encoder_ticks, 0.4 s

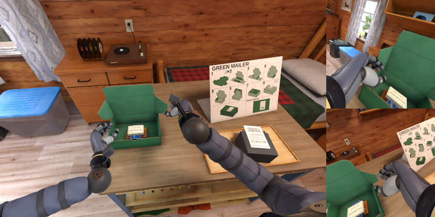R joints 18 28 -35 131 -9 -85 108, 531 -134 193, 60 48 -64, 66 -75 6, 26, tips 16 26 124, 21 67 125, 4 67 125, -12 68 121, -28 70 109. L joints 37 42 -83 114 -43 -74 159, 543 111 121, 77 -51 -38, -62 -72 -31, 19, tips 15 -29 125, 21 -64 126, 4 -64 125, -12 -64 122, -26 -66 110. Torso joints 759. Base. Head -12 46. Camera 129 -18 632, 68 -15 -72, -22 -98 0
2258,2367,1645,3540,1941,1085,3271,26,16,26,124,21,67,125,4,67,125,-12,68,121,-28,70,109,2470,2524,1108,3348,1554,1200,3862,19,15,-29,125,21,-64,126,4,-64,125,-12,-64,122,-26,-66,110,759,0,0,2048,1906,2571

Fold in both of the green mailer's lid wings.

2269,2419,1688,3525,2043,1146,3237,26,15,26,124,21,68,125,4,67,125,-12,68,121,-28,70,109,2601,2678,1156,3492,1928,1282,3714,26,15,-27,124,21,-68,126,4,-68,125,-12,-68,121,-27,-69,110,759,0,0,2048,1905,2571
